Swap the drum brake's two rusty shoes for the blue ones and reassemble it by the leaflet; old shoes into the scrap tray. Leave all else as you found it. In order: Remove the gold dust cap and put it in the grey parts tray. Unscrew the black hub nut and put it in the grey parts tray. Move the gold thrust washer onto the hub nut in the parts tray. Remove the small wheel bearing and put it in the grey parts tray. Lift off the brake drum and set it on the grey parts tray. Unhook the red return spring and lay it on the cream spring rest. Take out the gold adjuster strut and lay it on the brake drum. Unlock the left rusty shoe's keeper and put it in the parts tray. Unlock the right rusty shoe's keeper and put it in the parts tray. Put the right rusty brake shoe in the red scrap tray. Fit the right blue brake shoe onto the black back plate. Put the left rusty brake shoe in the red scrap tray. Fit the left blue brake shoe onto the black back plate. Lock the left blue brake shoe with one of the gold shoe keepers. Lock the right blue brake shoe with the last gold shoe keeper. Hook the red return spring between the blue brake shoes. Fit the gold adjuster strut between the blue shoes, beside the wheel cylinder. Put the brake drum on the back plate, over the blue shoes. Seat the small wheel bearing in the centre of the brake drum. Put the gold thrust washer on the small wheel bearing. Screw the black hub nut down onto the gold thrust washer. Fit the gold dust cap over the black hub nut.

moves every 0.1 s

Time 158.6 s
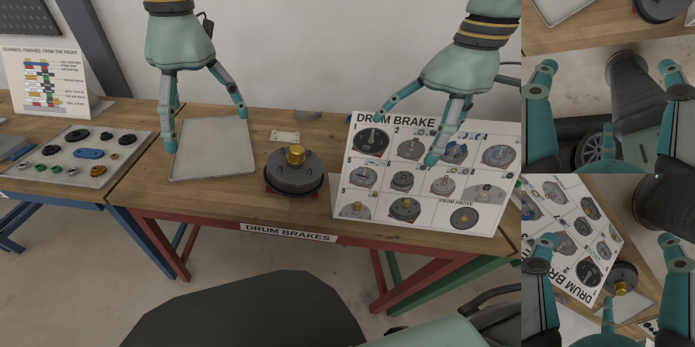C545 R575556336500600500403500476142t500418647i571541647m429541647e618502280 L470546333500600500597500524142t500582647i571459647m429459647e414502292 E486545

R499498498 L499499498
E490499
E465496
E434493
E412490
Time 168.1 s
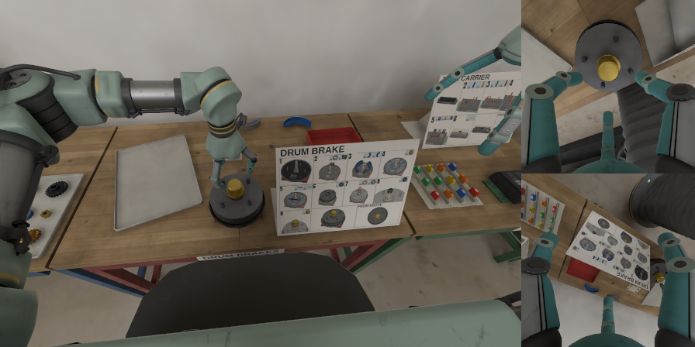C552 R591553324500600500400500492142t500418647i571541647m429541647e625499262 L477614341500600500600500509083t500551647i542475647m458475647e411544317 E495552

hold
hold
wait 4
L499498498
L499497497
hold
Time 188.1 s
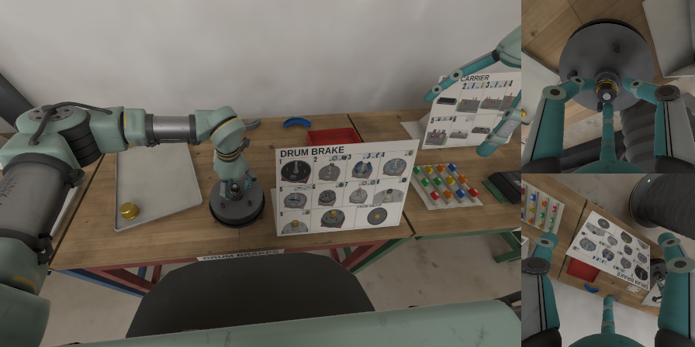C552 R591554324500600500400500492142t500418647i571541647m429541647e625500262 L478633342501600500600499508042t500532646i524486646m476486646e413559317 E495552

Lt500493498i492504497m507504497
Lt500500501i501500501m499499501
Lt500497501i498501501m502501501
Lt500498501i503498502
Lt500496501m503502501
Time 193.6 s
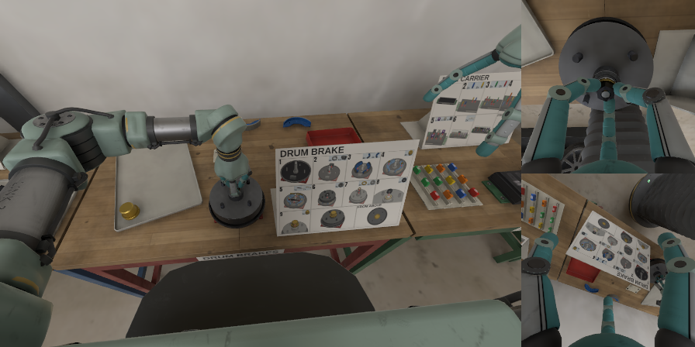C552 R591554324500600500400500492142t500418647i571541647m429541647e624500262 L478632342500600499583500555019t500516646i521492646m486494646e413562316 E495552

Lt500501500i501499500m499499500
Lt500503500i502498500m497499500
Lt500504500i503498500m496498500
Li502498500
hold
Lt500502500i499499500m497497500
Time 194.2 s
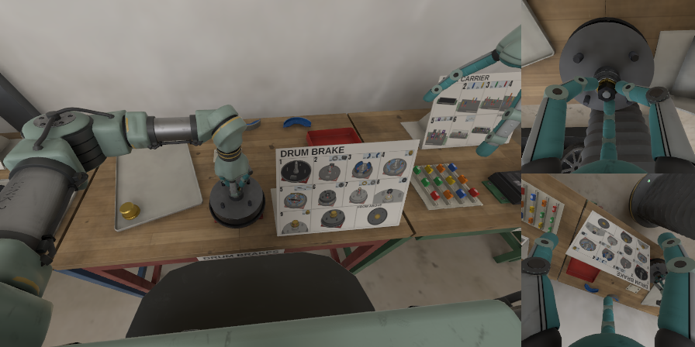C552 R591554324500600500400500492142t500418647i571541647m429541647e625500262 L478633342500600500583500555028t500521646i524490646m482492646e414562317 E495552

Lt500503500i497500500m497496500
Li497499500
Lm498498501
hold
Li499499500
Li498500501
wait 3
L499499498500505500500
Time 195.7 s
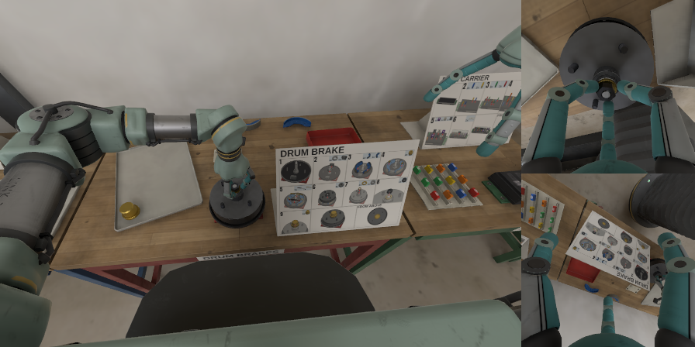C552 R591554324500600500400500492142t500418647i571541647m429541647e625500262 L478632342500600500598501519032t500524646i520487647m479488647e414558317 E495552

L499499499500538499500i501501500
L499499499500538499500
L499499499501538499500
L499499499500533500500
L499499499500521500500
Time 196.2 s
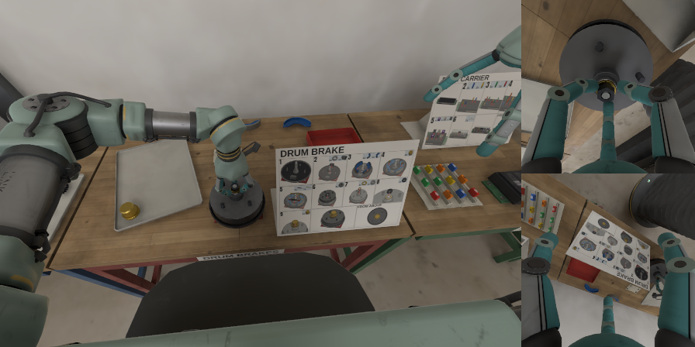C552 R591554324500600500400500492142t500418647i571541647m429541647e625500262 L478632342500600500593500463032t500524646i521488647m479488647e414554318 E495552

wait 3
Lt500501501
hold
Lm500499500
hold
hold
Lt500494500i495502500m505503500
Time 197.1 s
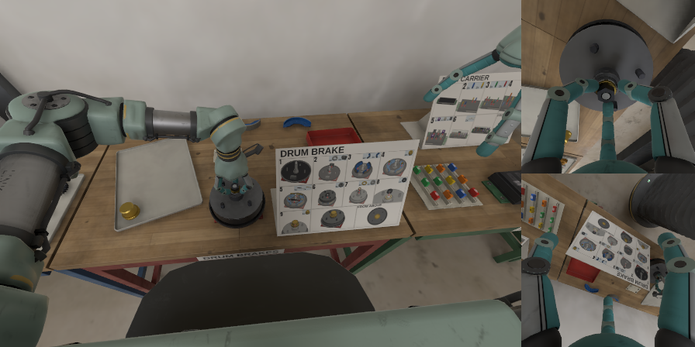C552 R591554324500600500400500492142t500418647i571541647m429541647e625500262 L478633342500600500590500456033t500524647i521488647m479488647e415553318 E495552

hold
Lt500494500i498501500m505503500
Lt500494500i500500499
Lt500496499m501500499
Lt500493497i490505496m509505496
Lt500488493i482510492m517510491
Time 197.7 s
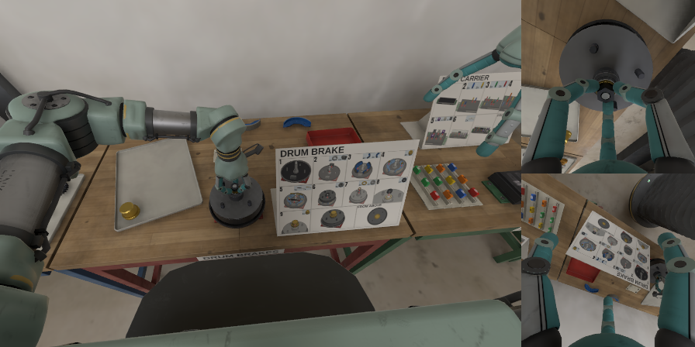C552 R591554324500600500400500492142t500418647i571541647m429541647e625500262 L478632342500600500590500456023t500517647i520489647m483490647e415554318 E495552

Lt500487493i480511491m518511490
L498498499
Lt500487493i481510490m518509490
Lt500485492i479511488m520510488
Lt500483491i477512486m522511486
L499498499500500500500t500483490i476512485m523512485
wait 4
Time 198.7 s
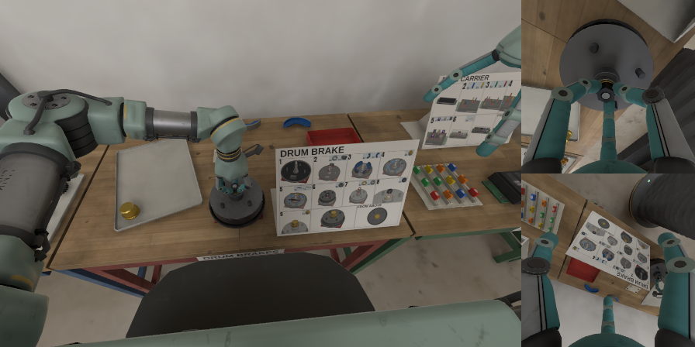C552 R591554324500600500400500492142t500418647i571541647m429541647e625500262 L478633342499600500589501455019t500516646i518491646m485493646e415553318 E495552

hold
L499498499500500500500
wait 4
L499498498501500500500
hold
hold
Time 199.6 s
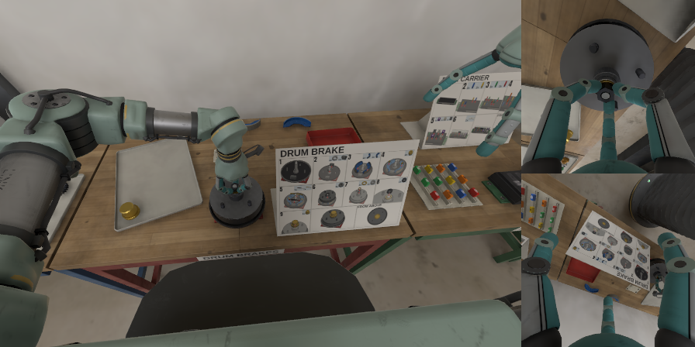C552 R591554324500600500400500492142t500418647i571541647m429541647e625500262 L478633342499600501589502455019t500515646i518491646m485493646e415553318 E495552

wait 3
L499498499500498499500
L499498499500494499500
L499498499500490499500
L499498499500488500500
L499498499500487500500
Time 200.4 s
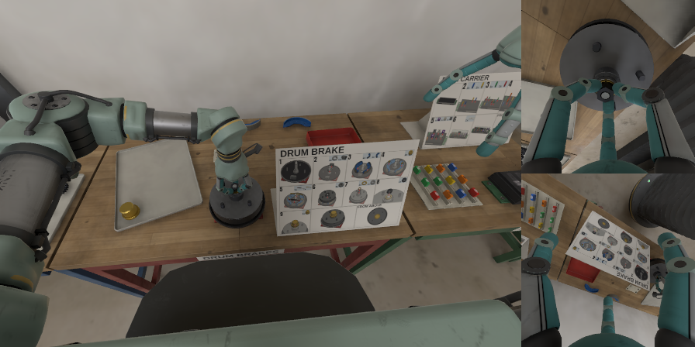C552 R591554324500600500400500492142t500418647i571541647m429541647e625500262 L478633342499600501593501463019t500516646i519492646m486492646e415554318 E495552

L499498499500486500500
L499498499499486499500
L499498499499486499500
L499498499500486499500
L499498499500486500500
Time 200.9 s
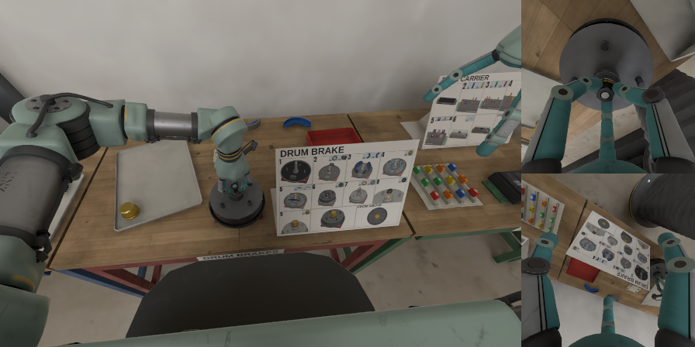C552 R591554324500600500400500492142t500418647i571541647m429541647e625500262 L478632342499600501599501483019t500516646i521494646m487490646e415555318 E495552

L499498499500487500500
L499498499500487500500
L499498499500487499500
L499498499500486499500
L499498499500486499500
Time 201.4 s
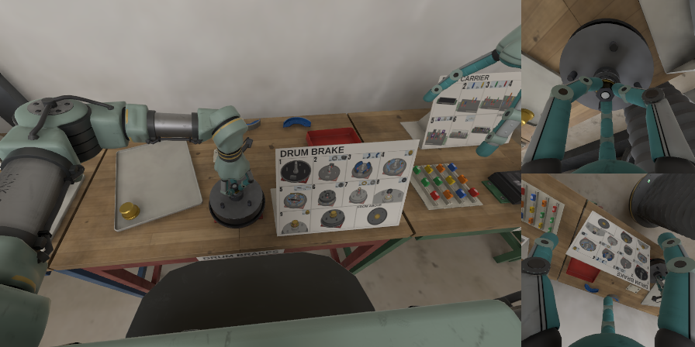C552 R591554324500600500400500492142t500418647i571541647m429541647e625500262 L478632342499600500600501503019t500515645i521495646m487490646e415556318 E495552

L499498499500487500500
L499498499500487500500
L499498499500487500500
L499498499500486499500
L499498499500486499500
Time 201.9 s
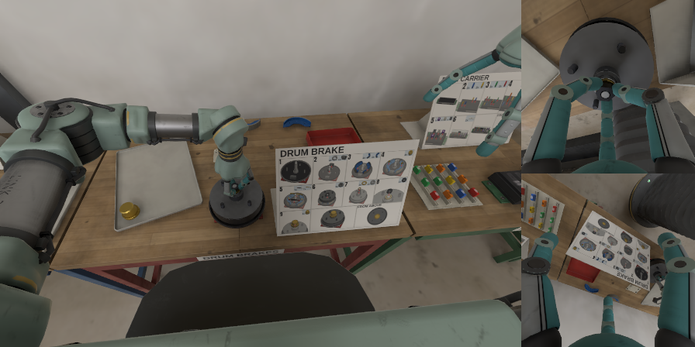C552 R591554324500600500400500492142t500418647i571541647m429541647e625500262 L478632342498600500597502524018t500514645i521495646m488491646e415558317 E495552

L499499499500487499500
L499499499500487500500
L499499499500487500500
L499499499500486500500
L499498498500488499500
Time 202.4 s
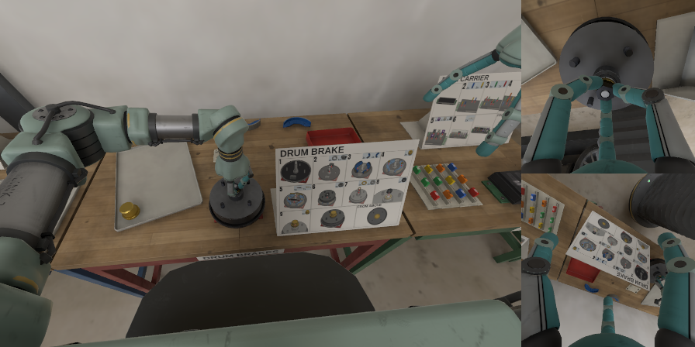C552 R591554324500600500400500492142t500418647i571541647m429541647e625500262 L479632342498600500591502542018t500514645i522496646m489490645e415559318 E495552

L499498499500492499500
hold
hold
hold
L499499499500494500500
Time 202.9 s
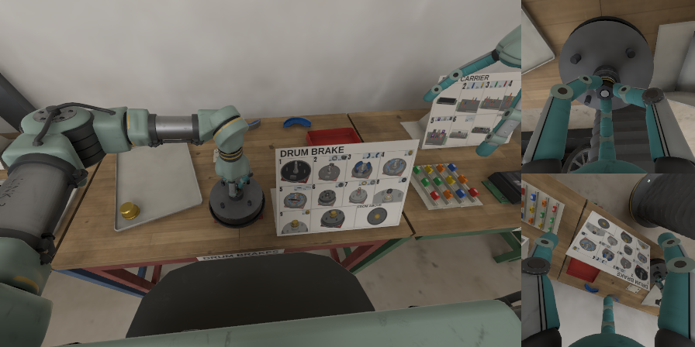C552 R591554324500600500400500492142t500418647i571541647m429541647e625500262 L479632342499600500588501548018t500514645i523496647m490490645e414560317 E495552

L499499499500480500500
L499498499500467499500
L499498500499458499500
L499499500499456499500t500485492m516513488
L499499499499455500500i468506485m514508491
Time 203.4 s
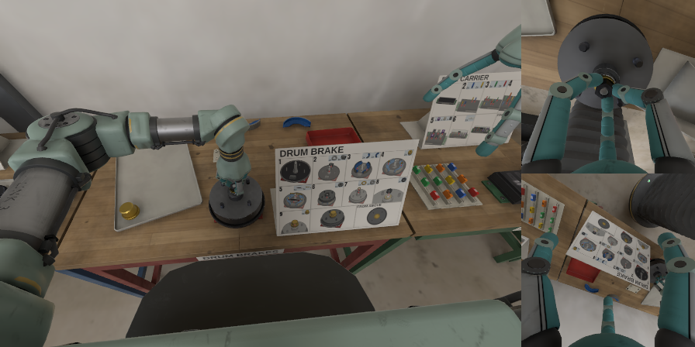C552 R591554325500600500400500492142t500418647i571541647m429541647e624500262 L479632342499600499558501581016t500513644i527498647m493495642e414563317 E495552

L498499499500454500500
L498499499500454499500i464502485m511508492
L497499499499454499500i465503485m511510491
L498499498499454499500
L500498496498455499500i467499486m513510490
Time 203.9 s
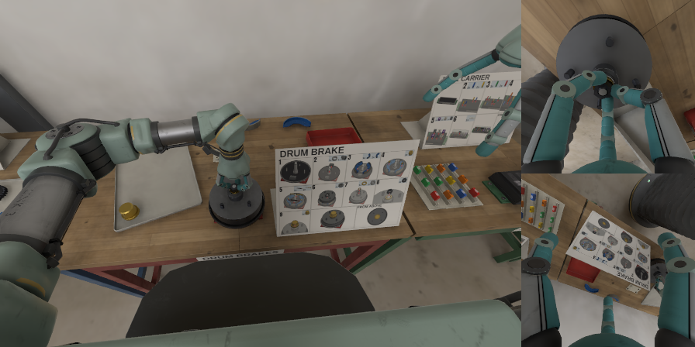C552 R591554324500600500400500492142t500418647i571541647m429541647e624500261 L480632343500600500494500600014t500511644i526505646m493495642e414568315 E495552

L502498495499455500500i469497488m516508489
L503498495499455500500
L502498495499455500500i471492490
L501498495498456499500
L501498495498456499500i470487491m513512490
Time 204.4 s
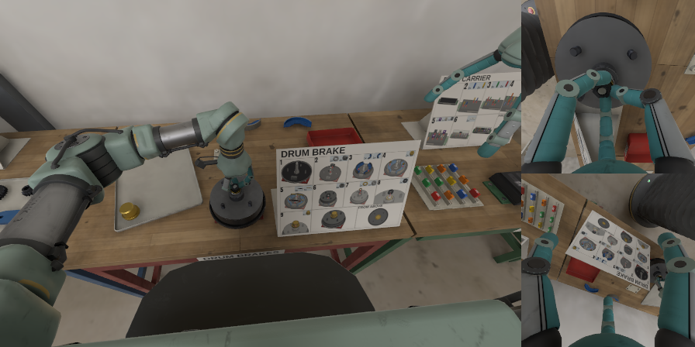C552 R591554324500600500400500492142t500418647i571541647m429541647e625500261 L480632344500600500433500574014t500510643i524510644m496493642e416573314 E495552

L502498495498456499500
L502498495499456499500i469485491m512514489
L503498496499456499500
L503498497499455499500
L503498497499455499500t499489494i469483491m513514488
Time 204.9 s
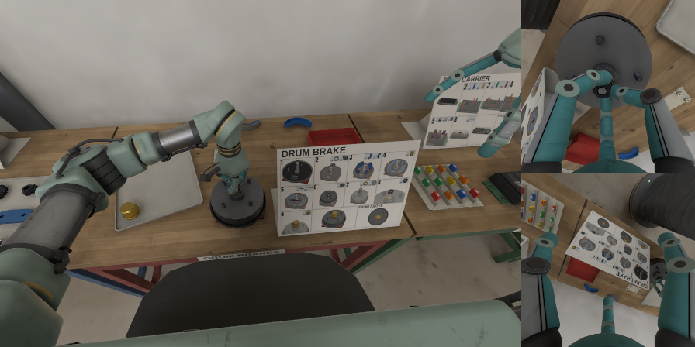C552 R591554324500600500400500492142t500418647i571541647m429541647e626500261 L479632345501600500401501516013t500510643i524510644m495494642e416579312 E495552

L503498498500456499500
L503498498500456499500t499489494i469482492m513515487
L503498499500456499500
L504498499500461499500t499489494i469480492m513516487
L505498500500475499500
